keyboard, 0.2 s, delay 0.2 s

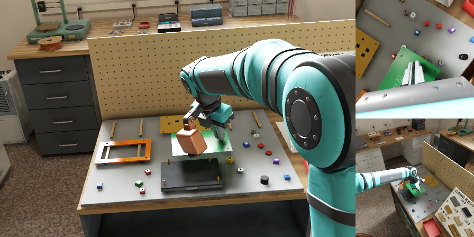R 87 576 924, 23 94 26, 73 0 -68, 5. Base. Camera 1412, -3 49 87, 100 6 0

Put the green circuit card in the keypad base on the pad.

> a10 f9 s20 x5
